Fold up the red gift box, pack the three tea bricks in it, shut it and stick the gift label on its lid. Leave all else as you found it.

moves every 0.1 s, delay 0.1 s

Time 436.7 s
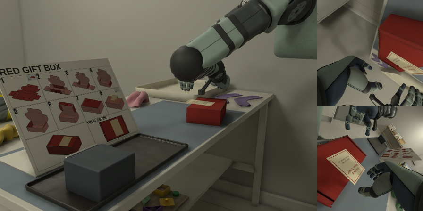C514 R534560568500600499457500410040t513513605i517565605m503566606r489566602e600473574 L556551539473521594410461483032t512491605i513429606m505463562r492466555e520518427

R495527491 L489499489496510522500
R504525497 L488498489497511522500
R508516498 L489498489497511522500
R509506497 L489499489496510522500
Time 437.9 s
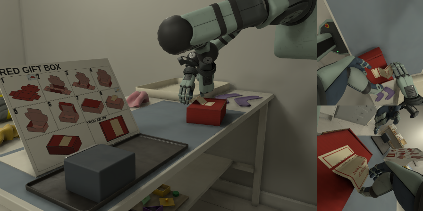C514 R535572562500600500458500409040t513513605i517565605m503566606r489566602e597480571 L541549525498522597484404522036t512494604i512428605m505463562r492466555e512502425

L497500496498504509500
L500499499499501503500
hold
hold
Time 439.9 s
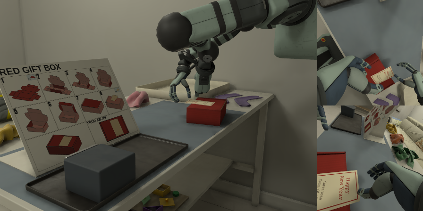C514 R529570564534590471410522464046t513510604i517568605m503569605r489569602e595486569 L538549523501525597500403525036t512494604i512428605m505463562r492466555e512501425

R502498502496524487500
R502498502496523487500
R502498502496523487500
R503499502495523486500
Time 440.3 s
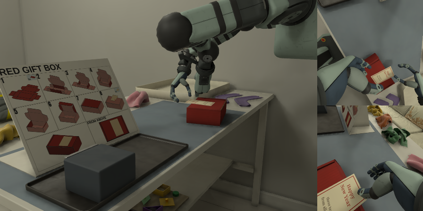C514 R530569565537581455408537491046t513510604i517568605m503569605r489569602e595486569 L538549523501525597500403525036t512494604i512428605m505463562r492466555e512501425

R503498502496524486500
R503498501496523487500e497506495
R503497501497519490500
R503499501497514492500
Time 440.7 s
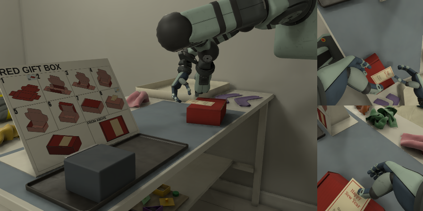C514 R530568565534570438419556519046t513510604i517568605m503569605r489569602e594487568 L538549523501525597500403525036t512494604i512428605m505463562r492466555e512501425

R502499501499508495500
hold
hold
hold
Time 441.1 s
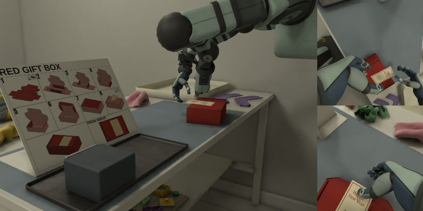C514 R530568565529565430430564531046t513510604i517568605m503569605r489569602e594488567 L538549523501525597500403525036t512494604i512428605m505463562r492466555e512501425

hold
hold
R503499500
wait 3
Rt500499501i500502501
Rt500495501i501507501m500503500r500495499
Rt500488501i502513501m501510501r501481491
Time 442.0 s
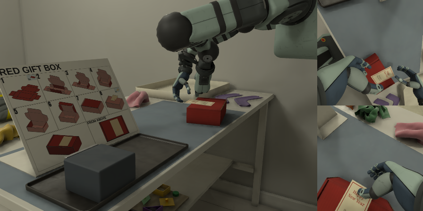C514 R530568565529565430430564531047t513510604i517569605m503569605r489569602e594487567 L538549523501525597500403525036t512494604i512428605m505463562r492466555e512501425

Rt500483499i502514499m501516500r502466471
Rt500485498i502513498m502517500r502471459
Ri501508498m501511499r502485467
hold
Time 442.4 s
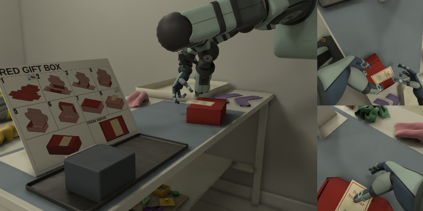C514 R530568565529565430430564531078t512494604i519585605m504584606r491536575e594487567 L538549523501525597500403525036t512494604i512428605m505463562r492466555e512501425

Rr500499494
Rr500501496
R504500498501499500500t500507501i500497501m500497500
R505502496504497499500t500511501i500493501m500493500
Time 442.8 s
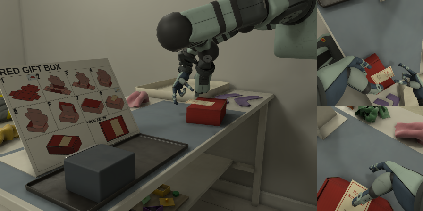C514 R530568565529565430430564531080t513490603i520588605m505589605r492533558e594487567 L538549523501525597500403525036t512494604i512428605m505463562r492466555e512501425

R507503494506495498500t500513501i500491500m500490500
R508505493507493497500t500512500i500491499m500489500
R509506493508493496500t500511500m500489500
R509506492507493496500t500511500i500495499m500489500
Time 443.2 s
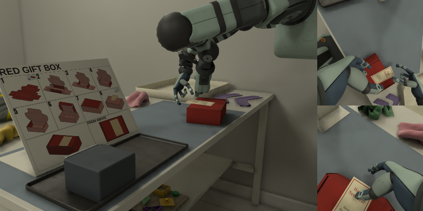C514 R532570564536569437430564531062t513503605i520577606m505579605r492534556e593485566 L538549523501525597500403525036t512494604i512428605m505463562r492466555e512501425

R509504494506495498500t500507500i500493500m500489500
R510501496504497499500t500506500i500490500m500490500
R510500497i500495500m500495500
R509500497t500503500i500495500m500496500
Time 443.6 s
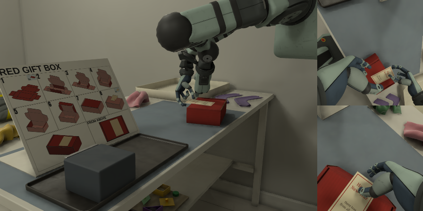C514 R535572561543573447430564531041t513514605i520569605m505566605r492534556e592482564 L538549523501525597500403525036t512494604i512428605m505463562r492466555e512501425

R508499497t500499500i500499500m500499500
R507499497t500504499i500497500m500497499r500500499
R506496498t500501500i500499500m500499500r499500500
R503490499t500502500i500496500r499500500
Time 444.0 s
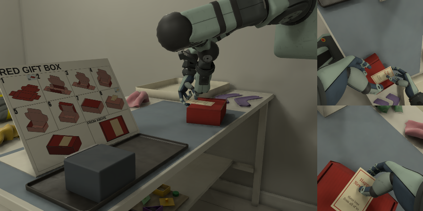C514 R538572560543573447430564531035t513516604i520565605m505562605r492534555e593480567 L538549523501525597500403525036t512494604i512428605m505463562r492466555e512501425

R501487500t500503500i500498500m500498500r500500499
R502489499t500501500i500499500m500499500r501500500
R503491499t500503500i500497500m500496500
R504493499t500504500i500496500m500495500r500500501
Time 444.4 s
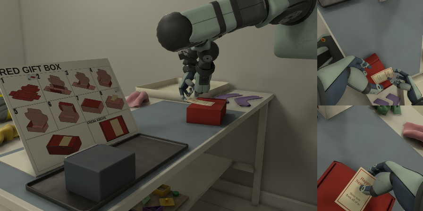C514 R539568560543573447430564531030t513519604i520562605m505560605r492534555e594476568 L538549523501525597500403525036t512494604i512428605m505463562r492466555e512501425

R504496499t500507500i500492500
R502499500t500504500i500491500m500495500
R500501500t500504500i500495500m500495500
R499501500t500503500i500495500m500495500
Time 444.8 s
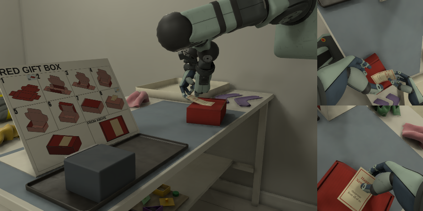C514 R539566560543573447430564531018t513524604i520555605m505555605r492534556e595475568 L538549523501525597500403525036t512494604i512428605m505463562r492466555e512501425

R499501501t500504500i500495500m500495500
Rt500504500m500495500
Rt500504500i500495500m500495500
Rt500504500i500495500m500495500
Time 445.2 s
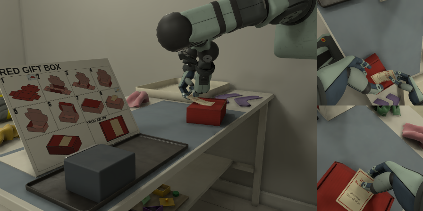C514 R538567560543573447430564531010t513527604i520549605m505550605r492534556e594476568 L538549523501525597500403525036t512494604i512428605m505463562r492466555e512501425

Rt500504500i500495500m500495500
Rt500505500i500495500m500496500
Rt499505500
Rt500502499m500499499
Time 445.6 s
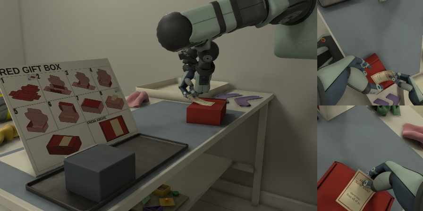C514 R538567560543573447430564531000t513532605i520544606m505543606r492534556e594476568 L538549523501525597500403525036t512494604i512428605m505463562r492466555e512501425

Rt500506497i499497498m500497498r500500498
Rt501507497i499496498
Rt501508497i499496498m500496498r500500497
Rm500497499
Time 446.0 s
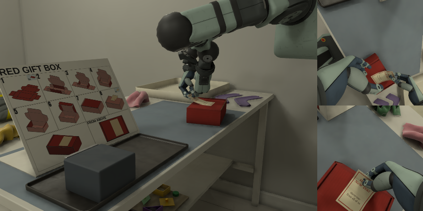C514 R539567560543573447430564531000t513533604i520543605m505542605r492534554e594476568 L538549523501525597500403525036t512494604i512428605m505463562r492466555e512501425

Rr500500498
Rr500500498
R501499500r500500498
hold
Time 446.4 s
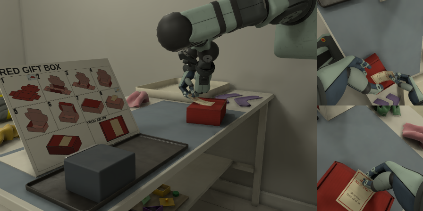C514 R539567560543573447430564531000t513533604i520543605m505542605r492534552e594476568 L538549523501525597500403525036t512494604i512428605m505463562r492466555e512501425

Rr500501498
hold
hold
R502494499499500499500
R504489498499500498500
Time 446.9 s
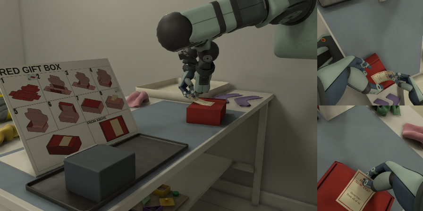C514 R539567560543573447430564531000t513533604i520543605m505542605r492535549e594476568 L538549523501525597500403525036t512494604i512428605m505463562r492466555e512501425

R505486498499500498500
R505485498499500498500
R506485498499500497500
R508485498498500496500
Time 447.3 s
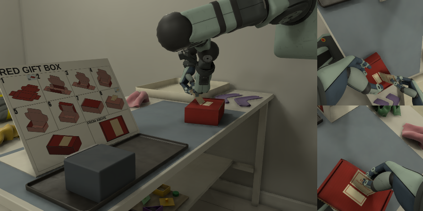C514 R540562559545571446432567530000t513533604i520543605m505542605r492535549e595472568 L538549523501525597500403525036t512494604i512428605m505463562r492466555e512501425

R511485497497500495500e501496500
R512484496497500494500
R513485494497498493500
R514486492497496491500
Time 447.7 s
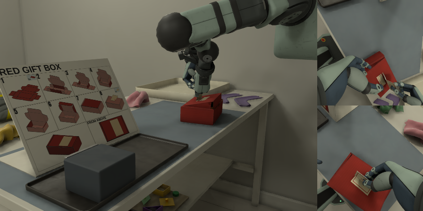C514 R544555558551565443438573527000t513533604i520542605m505542605r492535549e595469568 L538549523501525597500403525036t512494604i512428605m505463562r492466555e512501425

R514490491497495491500
R513494492497494492500
R508497495
R504498499499499498500
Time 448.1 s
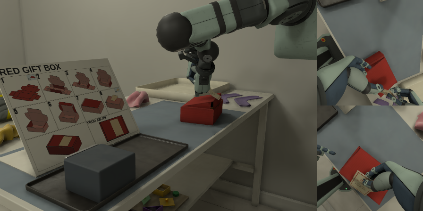C514 R549551554563555445445581519000t513533604i520542605m505542605r492535549e593466564 L538549523501525597500403525036t512494604i512428605m505463562r492466555e512501425

R502499500
hold
L503500501499500500500t500498500i500502500
Rt501507498i499496499m499496498r500501499 L510504506492500500500t500494500i500506500
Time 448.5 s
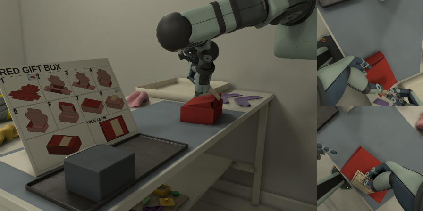C514 R549551554563554445446582519000t513533604i520542605m505542605r492535549e592466563 L538549523501525597500403525036t512493604i512428605m505463562r492466555e512501426

L517507513483500500500t500491500i500509500
L521509519477500500500t500489500i500511500e494485588
L523511522474499501500t500490500i500511500e503472595
L524512522473499501500t500490500i500511500e514467590
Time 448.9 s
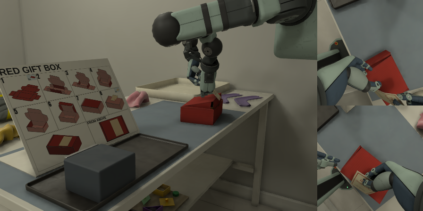C514 R549551554563554445446582519000t513533604i520542605m504542605r492536548e592466563 L545553528502548588499412548021t512484604i513438605m505463562r492466555e509498448

L523512519475499501500t500490500i500510500e523469577
L517515512482499501500t500494500i500505500e521482551
L510517506491500501500i500504500e515491529
L505517501497500500500e507498512
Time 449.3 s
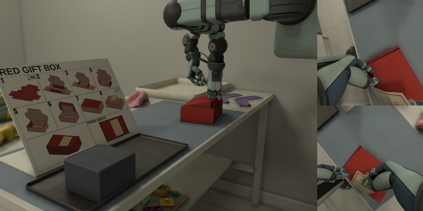C514 R550551554563554445446582519000t513533604i520542605m504542605r492536548e592466563 L553561535499572569500431572006t513474605i513448605m505463562r492466555e517487480

L502514499t501495498i501507498m500500499r500500499e503502504
L502513499t501493498i501507498m500500497r500500497e502501503
L502513500500500500500
L501512500m500500497
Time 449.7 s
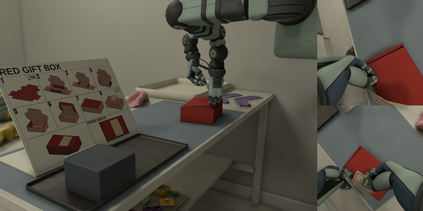C514 R549551554563555445446582519000t513533604i520542605m504542605r492536548e592466563 L554566535499573568500432573000t513470603i514455604m505463561r492466554e519486484

L501511500t499503501i499492502m500500502r500500503
L501508499i498490503m500500502
L501501499t499503501i498489503
L500490497502500500500i498489503m500500502e497488497
